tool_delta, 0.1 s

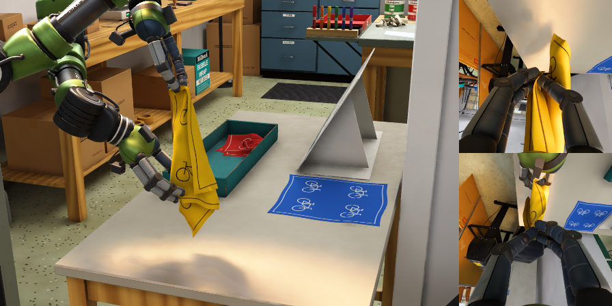R -104 271 1147, 34 93 -14, 14 9 99, 0, tips 0 -4 146, 12 7 148, -12 8 147. L -110 478 1129, 63 69 -36, 49 0 87, 0, tips 0 9 147, 12 -3 148, -12 -3 148. Base. Camera 621, 0 34 94, 100 1 0

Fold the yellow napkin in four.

R500500500500500500501t500508496i500492497m500494498 Lt500489495i500509496m500509496 B500500500
